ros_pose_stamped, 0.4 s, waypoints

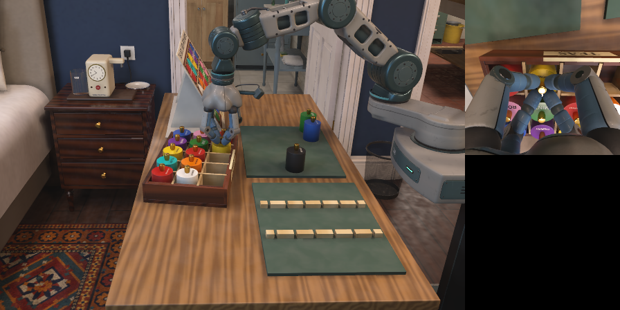R 651 -49 85, 1 -3 -100, 79 61 -1, 13, tips 0 -18 155, 17 0 154, 0 14 153, -15 0 154. Base. Camera 684 1111 585, -5 -90 -43, -100 4 2
pose: {position: {x: 0.6513, y: -0.0491, z: 0.0847}, orientation: {x: 0.443, y: 0.896, z: -0.010, w: 0.010}}
gripper: {position: 0.0133}
thumb: {thumb_x: 0.0000, thumb_y: -0.0182, thumb_z: 0.1548}
index: {index_x: 0.0173, index_y: 0.0000, index_z: 0.1542}
middle: {middle_x: 0.0000, middle_y: 0.0140, middle_z: 0.1535}
ring: {ring_x: -0.0146, ring_y: 0.0000, ring_z: 0.1539}
base: {forward: 0.0000, left: 0.0000, turn_left: 0.000}

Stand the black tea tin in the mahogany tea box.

pose: {position: {x: 0.6513, y: -0.0491, z: 0.0847}, orientation: {x: 0.443, y: 0.896, z: -0.010, w: 0.011}}
gripper: {position: 0.0270}
thumb: {thumb_x: 0.0000, thumb_y: -0.0246, thumb_z: 0.1562}
index: {index_x: 0.0246, index_y: 0.0000, index_z: 0.1557}
middle: {middle_x: 0.0000, middle_y: 0.0238, middle_z: 0.1560}
ring: {ring_x: -0.0238, ring_y: 0.0000, ring_z: 0.1554}
